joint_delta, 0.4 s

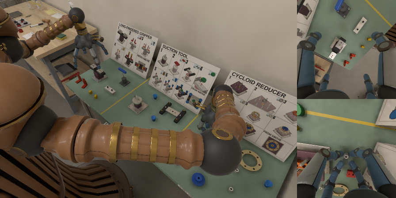R joints 47 85 -113 82 88 -66 62, 744 -341 36, 0 0 -100, 90 -43 0, 32, tips 0 -25 179, 26 0 179, 0 26 179, -26 0 179. L joints -89 -61 99 133 74 -115 126, 450 447 214, 0 0 -100, 0 -100 0, 195, tips 0 110 179, 110 0 179, 0 -110 179, -110 0 179. Torso joints 422. Base. Camera 184 -621 900, 37 57 -73, 81 -59 -6

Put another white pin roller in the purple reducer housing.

R498488493493487512501487t500505499i493500498m500495497r507500497 L501501499500499501499500 B500500500
